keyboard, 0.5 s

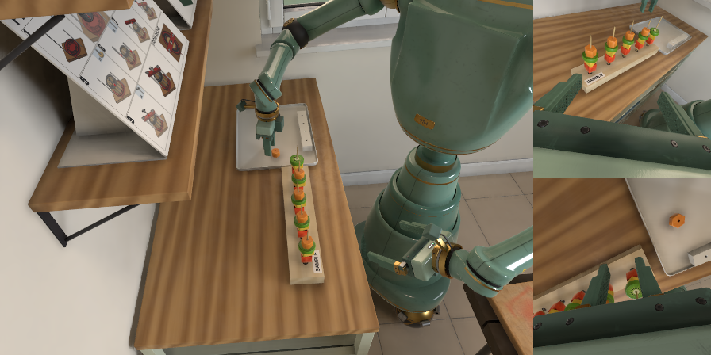R -41 796 898, -1 100 0, 23 0 97, 37. L 231 746 502, -61 45 65, 73 0 68, 110. Camera 1719, -5 72 69, 100 6 0

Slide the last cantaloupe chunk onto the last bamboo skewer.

R> d4 f45 w81 e2
